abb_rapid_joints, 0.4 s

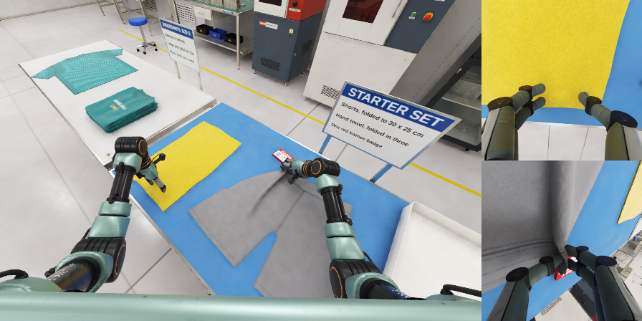R joints 13 5 86 25 -64 -54, 619 -201 40, 56 31 -77, 45 67 59, 0, tips 0 -7 143, 12 11 146, -12 10 146. L joints 20 18 85 18 -105 50, 516 358 53, 0 0 -100, -62 -79 0, 50, tips 0 34 146, 12 -33 147, -12 -33 147. Torso joints 759. Base. Head 1 51. Camera 129 2 714, 62 1 -78, 2 -100 0
T_ROB_R: MoveAbsJ [12.8,5.5,85.9,25.5,-64.2,-53.8], vmax, fine, tool0;
T_ROB_R: g_MoveTo 0.3;
T_ROB_R: Set_thumb [0.0,-6.9,142.5];
T_ROB_R: Set_index [11.5,10.8,146.0];
T_ROB_R: Set_middle [-11.5,10.2,145.8];
T_ROB_L: MoveAbsJ [20.0,18.4,85.0,17.9,-105.1,50.3], vmax, fine, tool0;
T_ROB_L: g_MoveTo 49.6;
T_ROB_L: Set_thumb [0.0,34.1,145.7];
T_ROB_L: Set_index [11.5,-32.6,146.6];
T_ROB_L: Set_middle [-11.5,-32.6,146.6];
Set_torso [758.9];
Set_base [0.0,0.0,0.0];
Set_head [1.1,51.4];

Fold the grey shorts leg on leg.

T_ROB_R: MoveAbsJ [7.9,8.1,86.7,36.1,-52.7,-59.3], vmax, fine, tool0;
T_ROB_R: g_MoveTo 0.0;
T_ROB_R: Set_thumb [0.0,7.8,135.3];
T_ROB_R: Set_index [11.5,-5.2,139.0];
T_ROB_R: Set_middle [-11.5,-4.2,139.2];
T_ROB_L: MoveAbsJ [20.1,18.4,84.9,17.9,-105.1,50.3], vmax, fine, tool0;
T_ROB_L: g_MoveTo 50.1;
T_ROB_L: Set_thumb [0.0,34.4,145.7];
T_ROB_L: Set_index [11.5,-32.8,146.5];
T_ROB_L: Set_middle [-11.5,-32.8,146.5];
Set_base [0.0,0.1,0.0];
